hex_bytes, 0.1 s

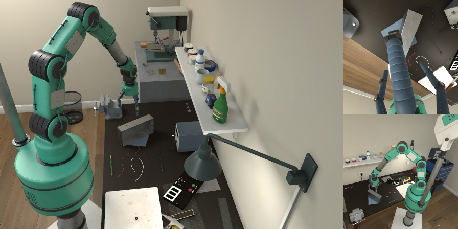R -228 1234 1623, 1 100 1, 99 -1 10, 126. Camera 1473, 2 62 79, 100 -3 0

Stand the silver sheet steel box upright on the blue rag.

7FF7E379A800800800037
